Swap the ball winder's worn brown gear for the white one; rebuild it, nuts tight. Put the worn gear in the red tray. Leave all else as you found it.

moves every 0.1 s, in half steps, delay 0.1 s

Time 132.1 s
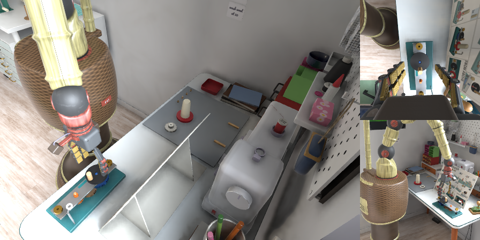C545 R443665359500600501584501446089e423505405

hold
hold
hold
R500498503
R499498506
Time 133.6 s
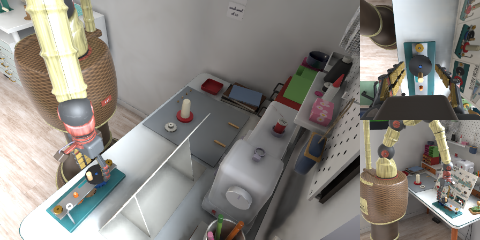C545 R443676359500600501584501446090e426512399

R498508504
R498500504
hold
R500498503500500500472
hold
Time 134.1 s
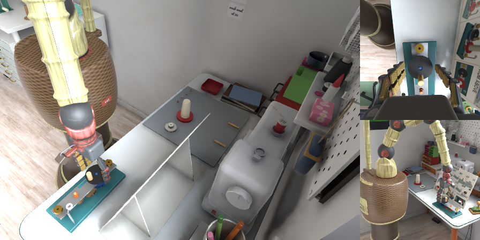C545 R443678360500600501584501446089e426513398

hold
hold
hold
hold
hold
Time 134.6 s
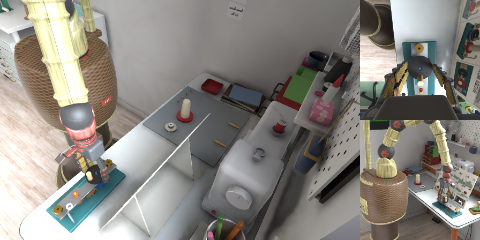C545 R443678360500600501584501446072e426513398

hold
hold
hold
hold
hold
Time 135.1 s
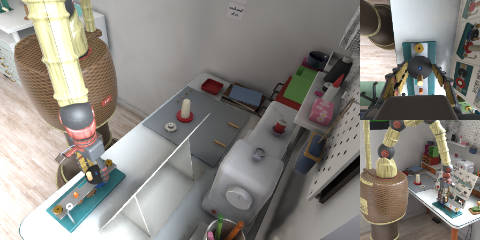C545 R443678360500600501584500446071e426513399

R498482501
R498464501
R500448503
R504438505
R521444522
